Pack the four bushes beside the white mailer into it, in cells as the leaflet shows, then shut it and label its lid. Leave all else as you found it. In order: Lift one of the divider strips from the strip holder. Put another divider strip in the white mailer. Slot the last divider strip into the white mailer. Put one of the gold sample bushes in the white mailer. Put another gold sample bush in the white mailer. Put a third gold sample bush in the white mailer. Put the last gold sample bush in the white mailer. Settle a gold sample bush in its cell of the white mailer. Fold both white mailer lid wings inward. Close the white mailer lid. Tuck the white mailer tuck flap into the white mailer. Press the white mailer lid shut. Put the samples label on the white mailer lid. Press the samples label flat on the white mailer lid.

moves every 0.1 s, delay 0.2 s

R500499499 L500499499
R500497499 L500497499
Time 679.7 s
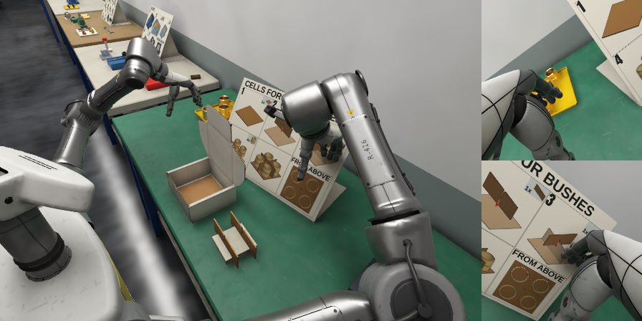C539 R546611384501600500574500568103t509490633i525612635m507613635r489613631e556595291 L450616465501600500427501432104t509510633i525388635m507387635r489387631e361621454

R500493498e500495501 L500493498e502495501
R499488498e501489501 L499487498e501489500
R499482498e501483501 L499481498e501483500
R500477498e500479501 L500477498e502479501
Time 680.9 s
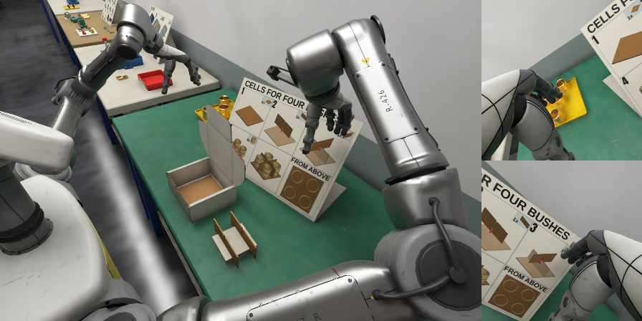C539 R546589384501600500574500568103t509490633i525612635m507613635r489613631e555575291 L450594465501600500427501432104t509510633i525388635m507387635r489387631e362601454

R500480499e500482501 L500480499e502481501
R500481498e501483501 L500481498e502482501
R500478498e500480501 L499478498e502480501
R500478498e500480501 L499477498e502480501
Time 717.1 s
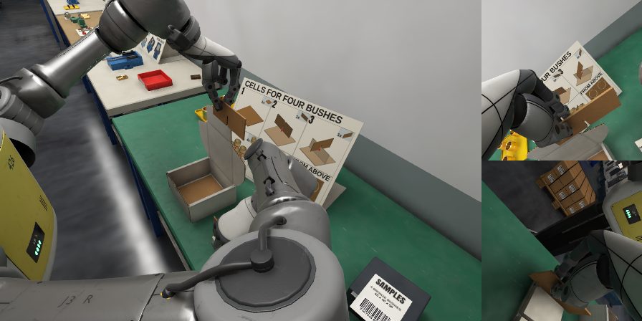C539 R495639343482594530413500450000t517542634i526556636m507557635r489544570e506552269 L490569383501600500415501447000t517459635i526444636m507445635r489454560e427539448

R505471498500518500500t501512496r500500497e494491480 Lt496488496
R506472497500519500500t501512496m500495498r500500497e495497476 Lt496488496
R506473497500519500500t501512496r500501497e495497476 Lt496488496
R506472497500520500500t501512496r500501497e495499476 Lt496488496
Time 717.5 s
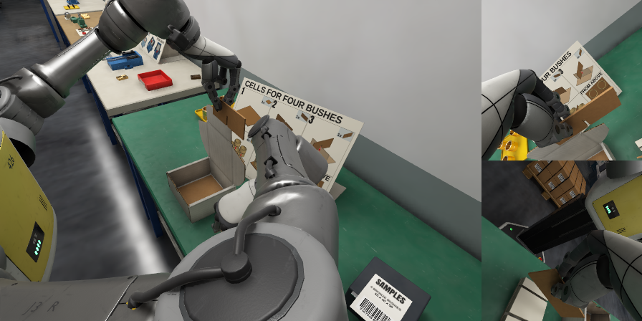C539 R496625343487594532406499465000t517542634i525556636m507557635r489544566e502545263 L490569383501600500415501447000t517459635i526444636m507445635r489454560e427539448

R505472498500520501500t500512496r500501497e494498477 Lt496488496
R505473498501519501500t500512496 Lt496488496
R506472498501519500500t500512496r500501498 Lt496488496
R505471498500519500500t500512496e491494482 Lt496488496
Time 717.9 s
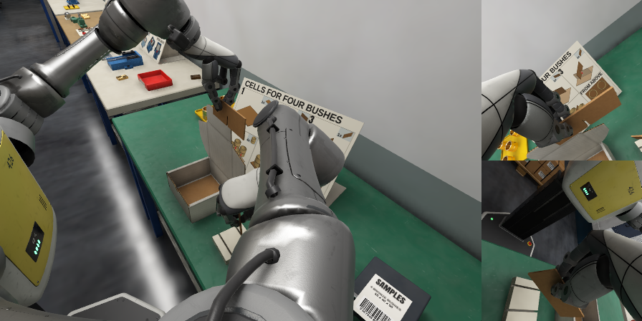C539 R499614342497594534400499493000t517542634i525556636m507557635r489545562e500543252 L490569383501600500415501447000t517459635i526444636m507445635r489454560e427539448

R505471499500520500500t500512496r500501499e491496483 Lt496488496
R506472500500520500500t500512496 Lt496488496
R506472499500519500500t500512496 Lt496488496
R505472499501519500500t500512496 Lt496488496
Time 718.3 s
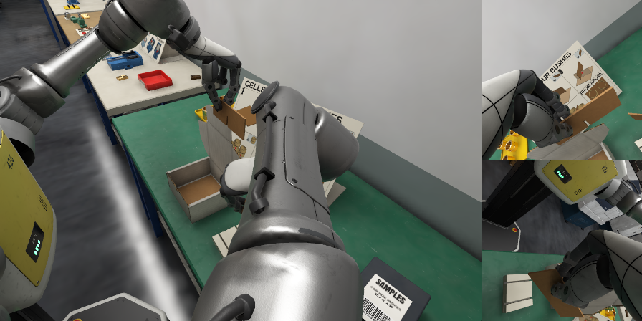C539 R502602341506594534402499521000t517542634i525556636m507557635r489546560e495540244 L490569383501600500415501447000t517459635i526444636m507445635r489454560e427539448

R505472499501519500500t500512496 Lt496488496
R506472499500520500500t500512496e487485490 Lt496488496
R506472499500520500500t500512496e487484492 Lt496488496
R506472500500519499500t500512496e487485492 Lt496488496
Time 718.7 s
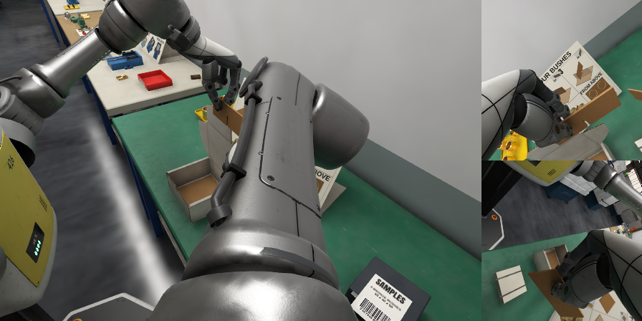C539 R506591341515594531412499548000t517542634i525556636m507557635r489546560e490535238 L490569383501600500415501447000t517459635i526444636m507445635r489454560e427539448

R506472500500519499500t500512496e488486494 Lt496488496
R505472500500519499500t500512496e487486495 Lt496488496
R504474499500518500500t500512496e488488496 Lt496488496
R504477499500516500500t500512496e490489497 Lt496488496
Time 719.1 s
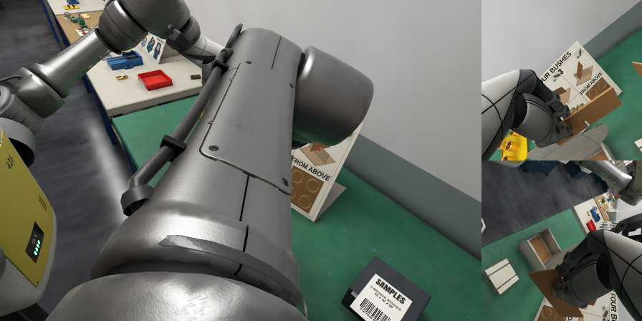C539 R509579340524594525429499571000t517542634i525556636m507557635r489546560e484528234 L490569383501600500415501447000t517459635i526444636m507445635r489454560e427539448

R503483500501511499500t500512496 Lt496488496
Rt500512496 Lt496488496
R499498500t499512496 Lt496488496
R499499500500500500500t499511496 Lt496488496
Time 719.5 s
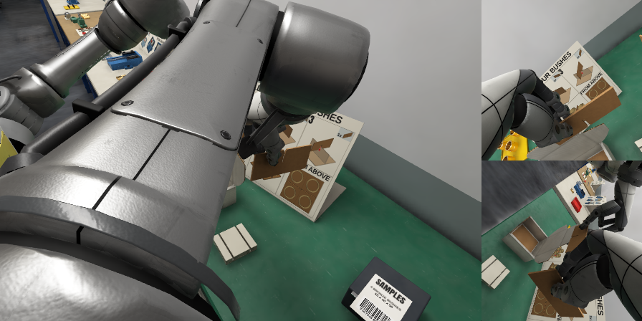C539 R512570340529594519447499585000t517542634i525556636m507557635r489546560e479523232 L490569383501600500415501447000t517459635i526444636m507445635r489454560e427539448

Rt499512496 Lt496488496
Rt499512496 Lt496488496 B499503500
Rt499512496 Lt496488496 B496511501
Rt499512496 Lt496488496 B491522501
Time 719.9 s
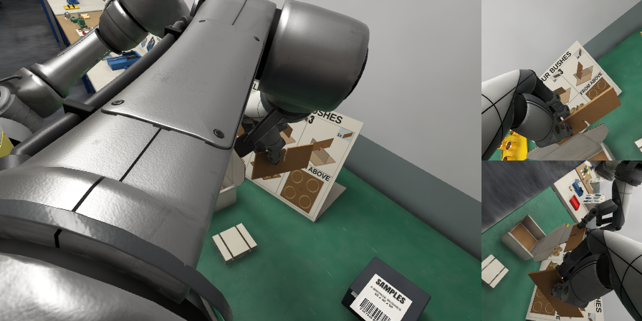C539 R512570340529594519447499585000t517542634i525556636m507557635r489546560e479523232 L490569383501600500415501447000t517459635i526444636m507445635r489454560e427539448

Rt499512496 Lt496488496 B486533501
R494497505t499512496i499494498 Lt496488496 B482543502
Rt499512496 Lt496488496 B479552503
Rt499511496 Lt496488496 B477558503
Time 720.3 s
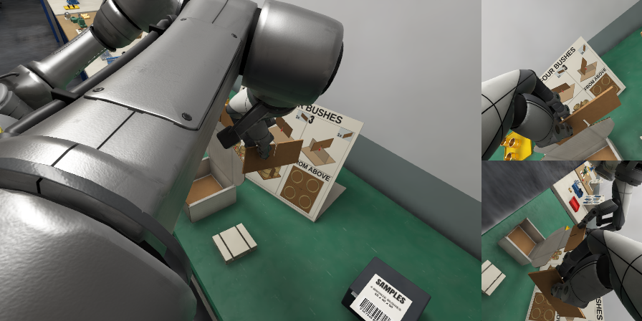C539 R506570346529594520447498585000t517542634i525556636m507557635r489546560e473523238 L484569389501600500415501447000t517459635i526444636m507445635r489454560e420539455

Rt499511496 Lt496488496 B476562502
Rt499511496 Lt496488496 B475562502
Rt499511496 Lt496488496 B476561503
Rt499511496 Lt496488496 B477557503
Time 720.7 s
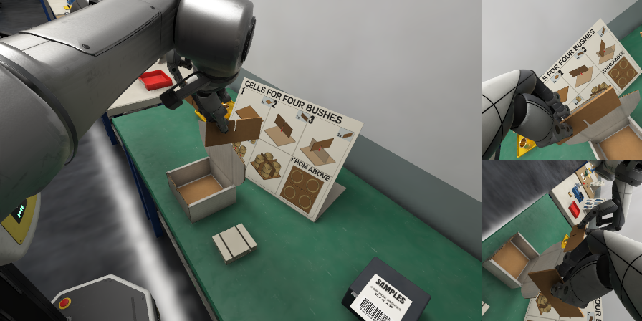C539 R487570366529594520446499584000t517542634i526556636m507557635r489546560e456523257 L465569408501600500416501446000t517459635i526444636m507445635r489454560e401539473

Rt499511496 Lt496488496 B479551503
Rt499511496 Lt496488496 B482543502
Rt499512496 Lt496488496 B487533502
Rt499511496 Lt496488496 B492522501
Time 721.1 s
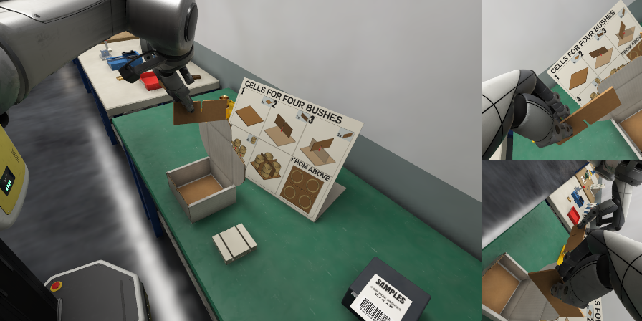C539 R468570385529594520446499584000t517542634i526556636m507557635r489546560e438523275 L446569428502600500416501445000t517459635i526444636m507445635r489454560e382539491

Rt499511496 Lt496488496 B496510500
Rt499511496 Lt496488496
Rt499511496 Lt496488496
Rt499511496 Lt496488496
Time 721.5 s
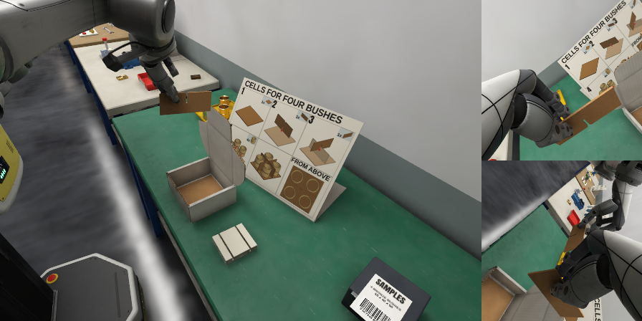C539 R460570393529594519446499584000t517542634i526556636m507557635r489546560e430524283 L438569436502600499416501445000t517459635i526444636m507445635r489454560e374539499

Rt499511496 Lt496488496
Rt499511496 Lt496488496
Rt499511496 Lt496488496
Rt499511496 Lt496488496
